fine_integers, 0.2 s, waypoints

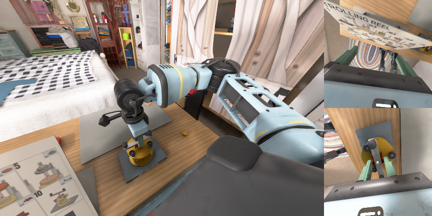R 439 -135 130, 1 1 -100, 100 -9 0, 34. L 436 283 338, 0 0 -100, 0 -100 0, 110. Base. Head -38 39. Camera 184 -53 496, 61 -48 -63, -62 -79 0
43901,-13501,13013,-23189,-21151,-158,3398,43631,28271,33783,31395,25,10,11000,0,0,0,-6633,6808

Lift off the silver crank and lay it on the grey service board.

43915,-13495,13102,-23242,-21051,-61,898,43658,28272,33831,31415,21,9,11000,-63,-36,-2,-6528,6811
